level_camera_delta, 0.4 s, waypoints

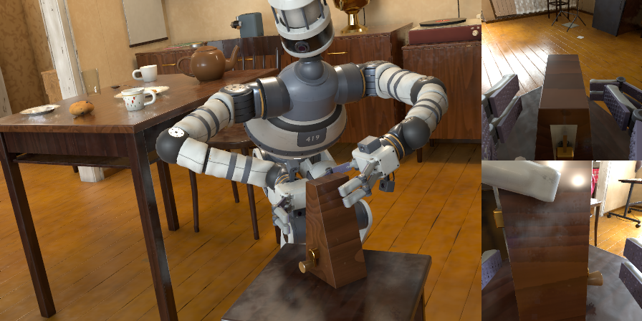R 99 467 1101, 27 12 -95, -96 0 -28, 120. L 132 397 1074, -85 29 -43, -45 1 89, 90. Camera 1063, -4 28 96, 99 13 0

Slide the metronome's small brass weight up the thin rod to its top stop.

R486500549 L520498511500500500510
